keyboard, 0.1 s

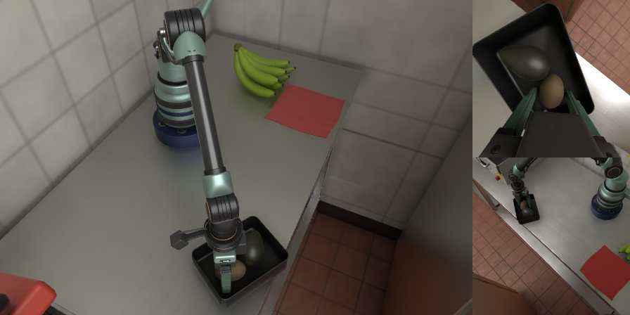R -24 737 362, 0 100 1, 8 1 -100, 59. Camera 759, 0 73 68, 100 0 0

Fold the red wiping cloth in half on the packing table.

-
